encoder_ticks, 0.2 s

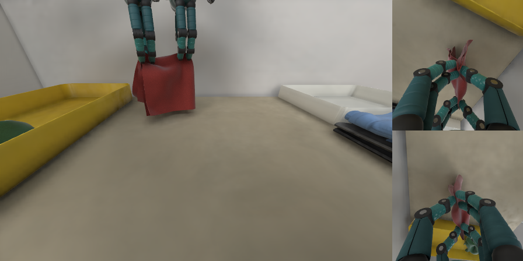R joints 122 25 -71 55 94 -98 -142, 591 32 161, -1 0 -100, -95 -31 1, 0, tips 0 -11 146, 12 4 146, -12 7 146. L joints 111 52 -64 87 94 -100 -99, 555 116 155, 0 0 -100, 94 35 0, 1, tips 0 12 144, 12 -10 145, -12 -3 146. Torso joints 387. Base. Head 0 29. Camera 187 0 158, 88 0 -48, 0 -100 0
3440,2335,1236,2669,3115,936,436,0,0,-11,146,12,4,146,-12,7,146,3312,2639,1316,3036,3114,910,916,1,0,12,144,12,-10,145,-12,-3,146,387,0,0,2048,2049,2374

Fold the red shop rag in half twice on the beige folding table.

3440,2336,1237,2670,3115,936,436,0,0,1,140,12,-6,142,-12,-1,143,3312,2639,1315,3037,3114,909,916,0,0,-8,133,12,2,139,-12,14,138,387,0,0,2048,2049,2375
